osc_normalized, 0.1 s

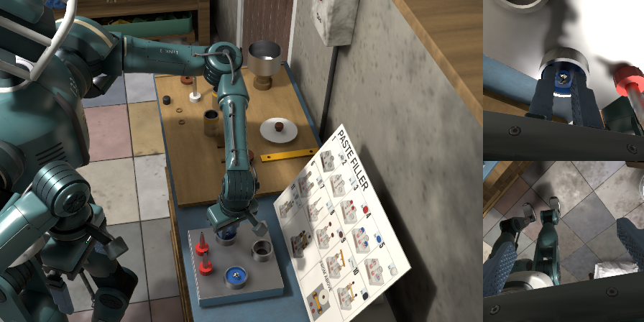R 310 -279 389, 0 0 -100, 0 -100 0, 110. L 424 125 69, -16 15 -98, -67 -74 -1, 18. Base. Camera 695 -754 1227, -19 68 -71, 95 30 3

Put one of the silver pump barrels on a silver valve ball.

[0.000, 0.000, 0.000, 0.000, 0.000, 0.000, -1.00, -0.001, 0.007, 0.035, 0.000, 0.000, 0.000, 0.47, 0.000, 0.000, 0.000]
